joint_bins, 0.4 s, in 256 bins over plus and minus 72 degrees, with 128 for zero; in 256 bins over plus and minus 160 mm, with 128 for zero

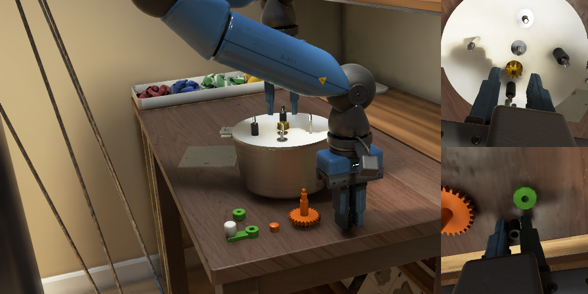R joints 10 19 44 0 -63 -100, 495 -287 17, 0 0 -100, 100 1 0, 17. L joints -39 22 68 0 -90 -74, 458 -90 163, 0 0 -100, -92 39 0, 34. Torso joints 845. Base. Camera 129 -961 447, 21 91 -36, 96 -25 -8

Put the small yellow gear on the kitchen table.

128 128 128 128 128 128 76 128 130 118 128 137 128 92 128 128 128 128
